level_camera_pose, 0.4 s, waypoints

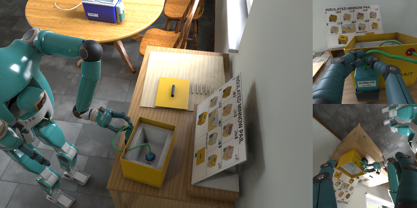R -384 719 417, 22 95 22, -71 0 71, 126, tips 0 -75 146, 12 74 147, -12 74 147. L -122 960 670, 95 6 -30, -31 14 -94, 0, tips 0 8 146, 12 -7 147, -12 -10 146. Base. Camera 1942, 0 77 64, 100 0 0
R404680354522595522429500571126t500500500i500500500m500500500 L469740417595506470469514406000t500500500i500500500m500500500 B500500500

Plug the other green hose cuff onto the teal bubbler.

L469741417t500481490i500515493m500512494
